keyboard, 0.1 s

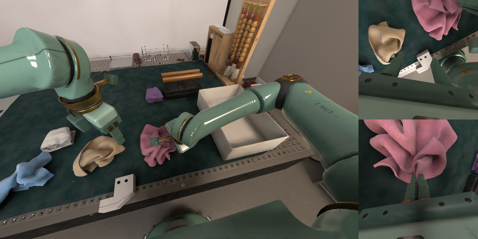R -29 437 262, -26 88 40, -49 -47 73, 4. L -196 295 191, 0 100 -1, 86 0 -51, 60. Base. Camera 1291, 0 76 65, 100 0 0

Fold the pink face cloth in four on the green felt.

R> r5 w1 z2
